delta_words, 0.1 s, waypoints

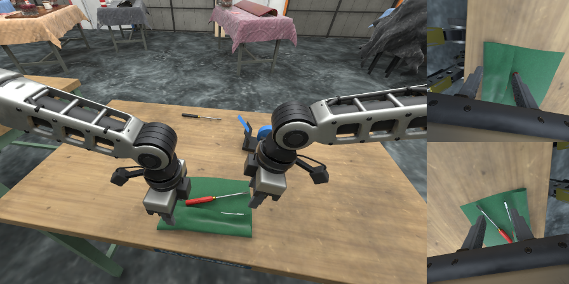R 96 382 233, -14 99 2, -17 0 -99, 44. L -93 411 210, 0 100 0, 18 0 98, 52. Base. Camera 1320, 0 68 73, 100 0 0

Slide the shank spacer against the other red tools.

R up 1 tipaway 0 L left 30 away 10 tipaway 0 B500500500
